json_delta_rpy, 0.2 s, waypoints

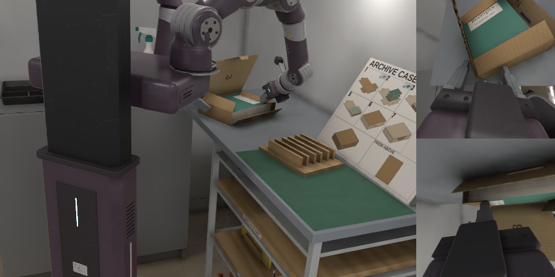R 540 -251 61, 50 61 -61, -81 57 -9, 0. L 426 -66 57, 69 -38 -62, -71 -52 -47, 72. Base. Camera -1028 -681 552, 86 35 -38, 40 -92 5

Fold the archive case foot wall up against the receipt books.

{"right": {"position": {"x": 0.4, "y": -0.2, "z": -3.1}, "rotation": {"roll": -0.2, "pitch": 0.3, "yaw": -0.1}}, "left": {"position": {"x": -1.5, "y": -9.1, "z": 2.8}, "rotation": {"roll": -6.8, "pitch": 3.5, "yaw": 4.8}, "grip": 0.80}}
